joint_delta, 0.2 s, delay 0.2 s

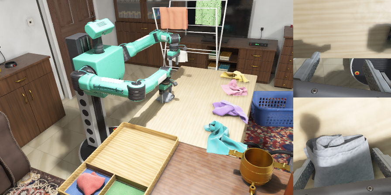R joints 89 1 -95 91 -91 84 -81, 493 136 797, 0 0 -100, -16 -99 0, 109. L joints 110 71 -94 119 103 -101 37, 467 367 962, -1 1 -100, -19 -98 0, 80. Torso joints 491. Base. Camera 1082 -1212 1668, -42 75 -51, 89 45 -7

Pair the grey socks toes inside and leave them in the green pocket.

R499500499500500500499494 B500500500
